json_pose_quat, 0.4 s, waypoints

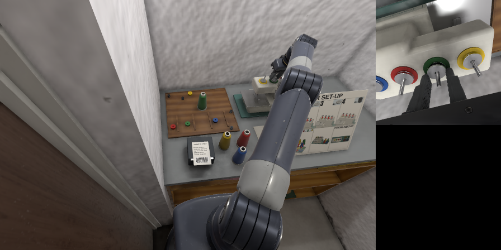R 697 -387 209, 34 1 -94, -1 100 0, 26. Base. Head -7 54. Camera 14 143 818, 58 -7 -81, -13 -99 0
{"arm": {"position": [0.697, -0.387, 0.209], "rotation": [0.173, -0.005, 0.985, 0.002], "gripper": 0.026}, "base": [0.000, 0.000, 0.000], "head": [-0.127, 0.942]}

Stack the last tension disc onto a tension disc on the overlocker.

{"arm": {"position": [0.697, -0.386, 0.203], "gripper": 0.000}, "head": [-0.126, 0.941]}
